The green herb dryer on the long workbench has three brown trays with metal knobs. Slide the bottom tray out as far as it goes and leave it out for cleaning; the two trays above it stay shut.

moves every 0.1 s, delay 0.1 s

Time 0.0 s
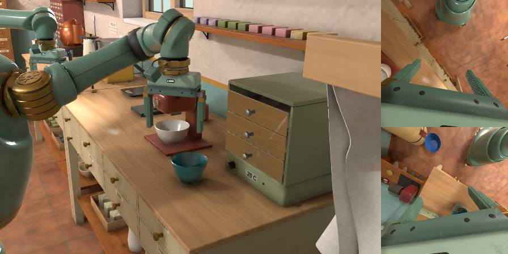C521 R493580455500600500404500528110e468541521 L383586575500600500404500529110e310530580

hold
L500498499
Re500500500 L500496499e500495498
Re500499501 L499492499e500490496
R499500499e500498501 L499488499e499486495
Re500497501 L499485499e499484495
Re500497501 L500483499e500481495
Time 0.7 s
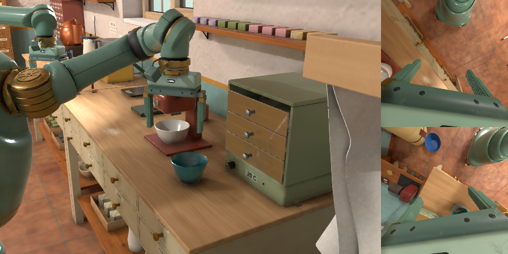C521 R493580455500600500404500528110e468540521 L383581575500600500404500529110e310525578

Re499496501 L500481500e500480494
Re499496501 L500480500e500479494
Re499496501 L499479500e500478494
Re498495501 L500478500e499477494
Re498495500 L500480500e500478494
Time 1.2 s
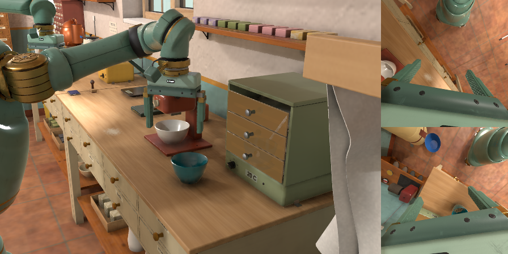C521 R493580455500600500404500529110e467538522 L383571575500600500404500529110e310513575

Re498496500 L500481500e500480495
Re498496500 L499482500e500482496
R500499500e498496500 L499485500e500485497
Re499497500 L500488500e500487497
L500491500e500491498
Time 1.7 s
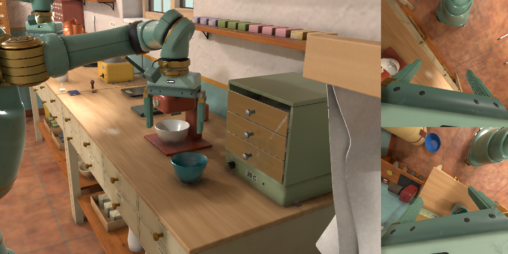C521 R493580455500600500404500528110e466536522 L383563575500600500404500529110e310504573

L500494500e500494498
hold
hold
R501501502502501499496
R502504505503502498492
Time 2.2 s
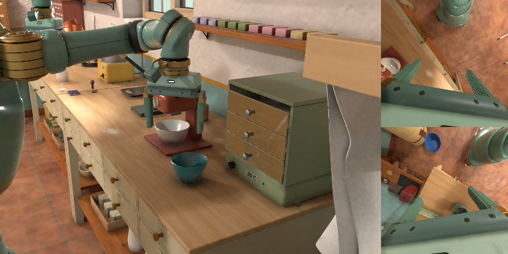C521 R493580456500600500404500529106e466536522 L383561575500600500404500529110e310503572

R504506507504503496500
R505508509505504496496
R506510511506504495500
R507511512507505495496
R508512513508505494500
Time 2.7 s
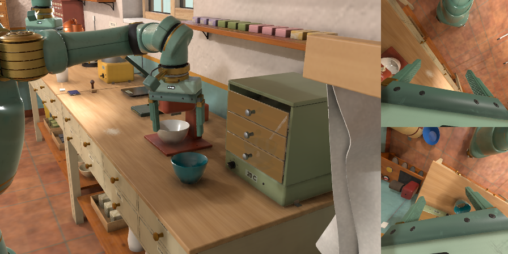C521 R495585460507599508406504535094e465538523 L383561575500600500404500529110e310503572

R508513514508506493495
R509514516509506493500
R509514517510506493496
R510515517510507492500
R511516517510507492496
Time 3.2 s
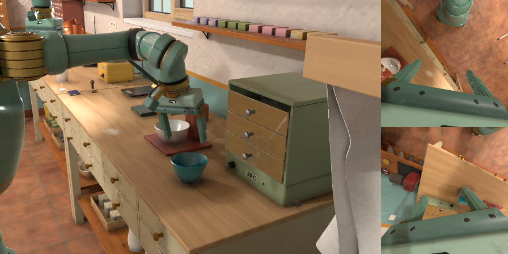C521 R500592468521595522411509546085e464543524 L383561575500600500404500529110e310503572

R512517519510507492500
R512517519511508491496
R511517519511508491500
R510518518511508491496
R510518518511508491500
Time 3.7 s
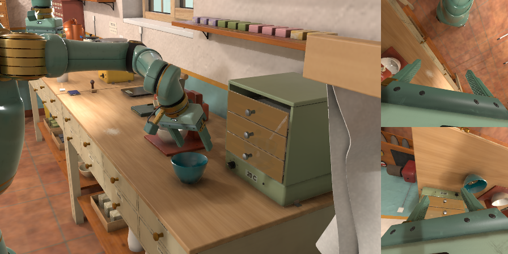C521 R507601478539585535420512559073e460554527 L383561575500600500404500529110e310503572

R511517518511508491496
R511516518511507491500
R511516518511507491496
R510516517511508491500
R510515516511508492495
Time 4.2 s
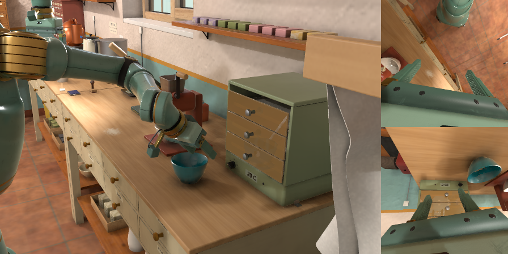C521 R513610487557570544431511572065e454564530 L383561575500600500404500529110e310503572

R509514515510507492500
R509513514509507492496
R509513513509507493500
R508512513508506494496
R507511512507505494500
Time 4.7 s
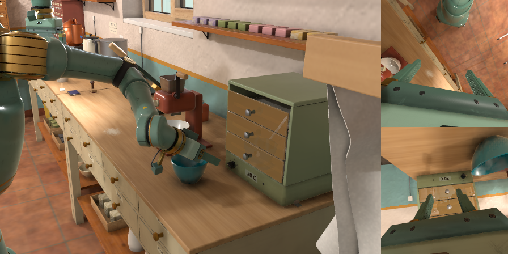C521 R518619496572552546443505582052e452562532 L383561575500600500404500529110e310503572

R507509512507505494496
R506508510507505495500
R505507508506504496496
R504506506504503496500
R503505505503503497500
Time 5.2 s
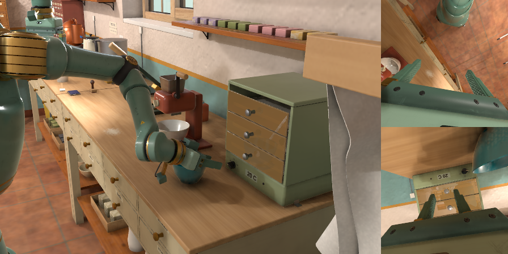C521 R521623501580540546450501587044e453562531 L383561575500600500404500529110e310503572

R501503504
hold
R500499500
hold
hold
hold
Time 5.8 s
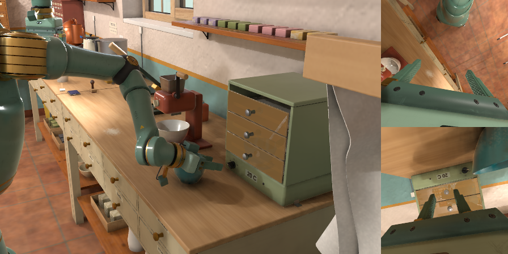C521 R522624502581538545451500587044e453561531 L383561575500600500404500529110e310503572

R502499501
R506499503
R509500504
R511500505
R512500507
R514500508
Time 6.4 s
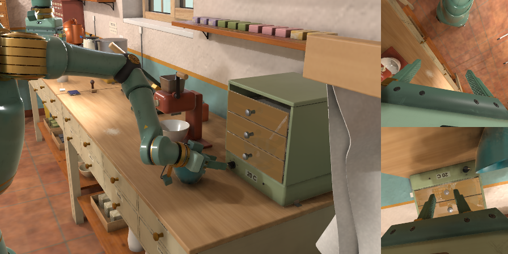C521 R526624504581538545451500587044e455559530 L383561575500600500404500529110e310503572

R515500509
R516500509
R517501509
R518501509
R518500509
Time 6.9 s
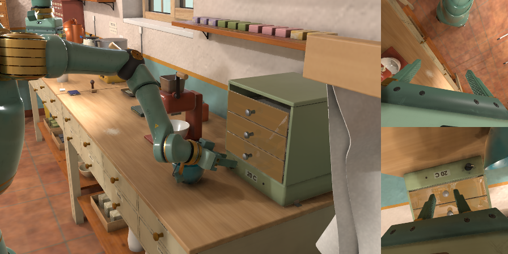C521 R535625509581538545451500587044e459556528 L383561575500600500404500529110e310503572

R517500510
R516500509
R515500508
R513500507
R511500506500501499500
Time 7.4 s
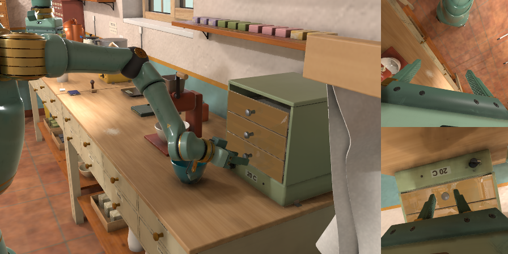C521 R544625513581538545451500587044e462554525 L383561575500600500404500529110e310503572

R509500505
R506500504
R503499502
hold
hold
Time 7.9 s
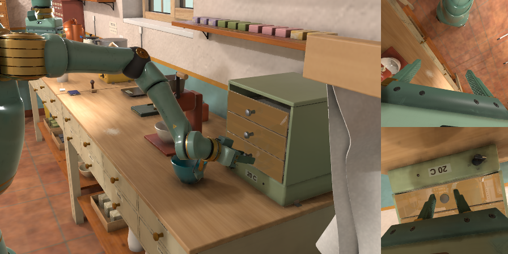C521 R547625515582537544452501588044e462554525 L383561575500600500404500529110e310503572

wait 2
R501500500501500500486
R502500501501500500460
R501500500500500500460
R500500500500500500460
hold
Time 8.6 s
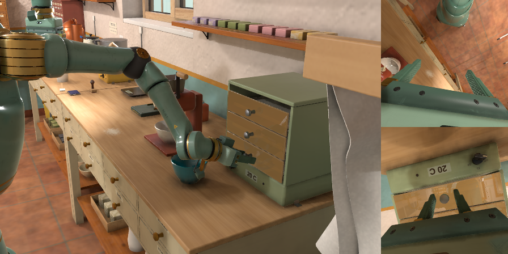C521 R548625516582537545452500588022e463554524 L383561575500600500404500529110e310503572

R500499500500500500478
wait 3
R498499499
R496499498
R495499497
R494499497
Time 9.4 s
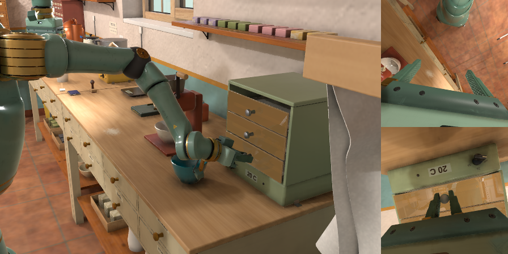C521 R547625515582537545452500588021e462554525 L383561575500600500404500529110e310503572

R494499497
R494499497
R494499497
R494499496
R494499496
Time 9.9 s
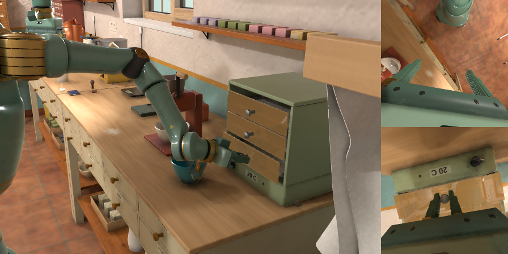C521 R544625513581537545452500588021e461555525 L383561575500600500404500529110e310503572

R494499496
R494499497
R494499497
R494499496
R494499496
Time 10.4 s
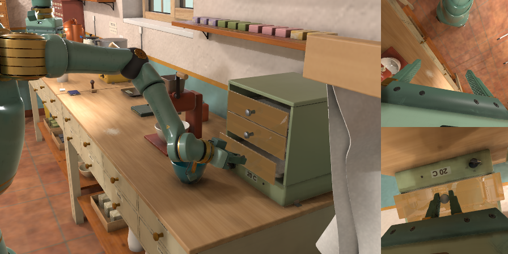C521 R541625512581537545452500588021e460555526 L383561575500600500404500529110e310503572

R494499497
R494499497
R494499497
R494499496
R494499496
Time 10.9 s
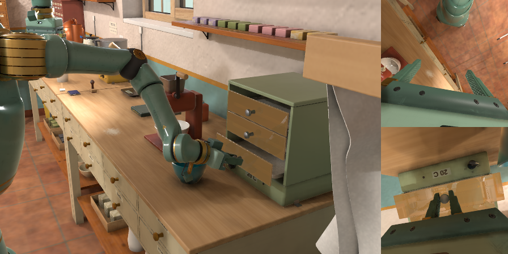C521 R539625511581537545452500588021e459556527 L383561575500600500404500529110e310503572

R494499496
R494499497
R494499496
R494499496
R494498497
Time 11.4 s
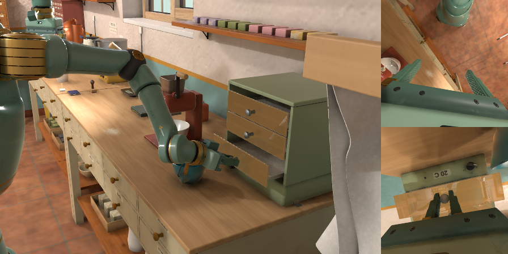C521 R535625509581537545452500588021e458557528 L383561575500600500404500529110e310503572

R495498497
R494498497
R494498496
R494498496
R495498497
